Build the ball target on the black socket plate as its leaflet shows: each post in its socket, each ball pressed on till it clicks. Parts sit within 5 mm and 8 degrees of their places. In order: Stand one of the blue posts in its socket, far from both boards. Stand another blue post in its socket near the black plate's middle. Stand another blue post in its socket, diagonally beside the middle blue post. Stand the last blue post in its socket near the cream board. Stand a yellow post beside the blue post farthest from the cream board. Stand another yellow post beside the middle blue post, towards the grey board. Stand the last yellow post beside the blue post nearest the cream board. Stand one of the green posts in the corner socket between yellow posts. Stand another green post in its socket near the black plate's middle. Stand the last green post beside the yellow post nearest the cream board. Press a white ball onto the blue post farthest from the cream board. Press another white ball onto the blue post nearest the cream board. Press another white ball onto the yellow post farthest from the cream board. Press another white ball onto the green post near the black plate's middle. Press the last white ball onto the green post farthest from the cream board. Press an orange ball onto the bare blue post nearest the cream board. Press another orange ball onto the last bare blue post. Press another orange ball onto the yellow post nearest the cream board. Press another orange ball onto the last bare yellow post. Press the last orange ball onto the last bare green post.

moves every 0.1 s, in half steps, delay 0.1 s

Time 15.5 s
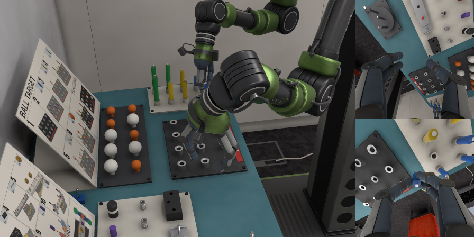C536 R515687549500600500533500594005t500489644i512511646m488512646e584659618 L511659433500600500410500544048t500533646i512468647m488468647e576648481

R529496380500494500500 L503498503
R529496380499494501500
R528496379499494501500
R529496380497494500500
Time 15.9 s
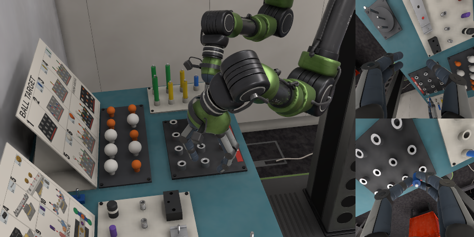C536 R519686527500600501530499595005t500489644i512511646m488512646e578656607 L511659433500600500410500544048t500533646i512468647m488468647e576648481

R529496380497494500500
R529496380497494500500
R528498382
R526508392500496500500
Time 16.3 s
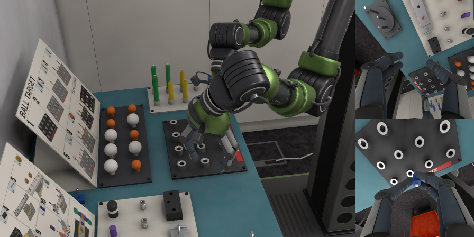C536 R524686505500600500526500596005t500489644i512511646m488512646e573652593 L511659433500600500410500544048t500533646i512468647m488468647e576648481

R523520409500496500500
R515530441
R508534473497498500500
R503524494
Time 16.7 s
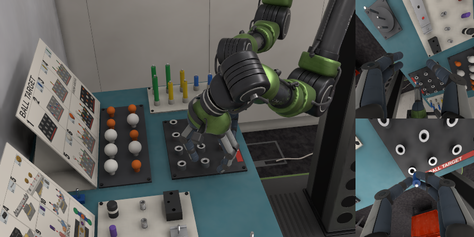C536 R528689487500600501524499597005t500489644i512511646m488512646e570646581 L511659432500600500410500544048t500533646i512468647m488468647e576648481

R501512501
hold
hold
hold
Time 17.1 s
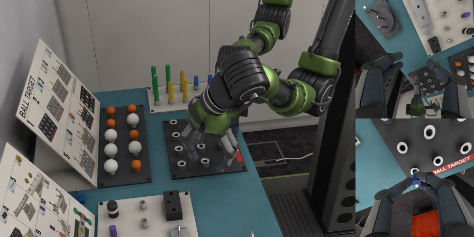C536 R528693486500600500524500597005t500489644i512511646m488512646e570646581 L511659433500600500410500544048t500533646i512468647m488468647e576648481

hold
hold
R500498503
hold
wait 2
